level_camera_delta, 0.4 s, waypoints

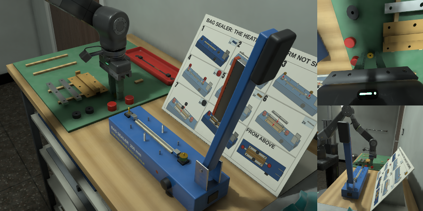R -125 545 891, 0 100 0, -59 0 81, 29. Base. Camera 571, 0 55 83, 100 -1 0

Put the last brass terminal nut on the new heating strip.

R500500500500500499471
